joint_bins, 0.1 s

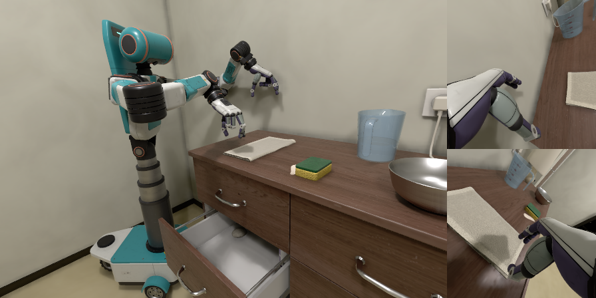R joints 86 58 -77 132 50 -108 103, 476 -234 903, 1 -1 -100, 79 -61 2, 59, tips 15 11 122, 24 85 123, 6 84 123, -9 32 78, -19 32 71. L joints 88 20 -56 93 47 -102 55, 624 32 1024, 0 0 -100, -100 0 0, 93, tips 15 10 122, 23 -103 119, 6 -105 123, -9 -31 78, -18 -32 70. Torso joints 300. Camera 514 -1040 1097, -10 95 -30, 99 8 -8

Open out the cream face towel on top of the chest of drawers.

126 126 127 128 126 128 130 137 128 129 128 128 130 128 128 129 128 128 128 128 128 128 128 128 128 128 128 128 128 128 255 128 128 128 128 128 128 128 128 128 128 128 128 128 128 128 128
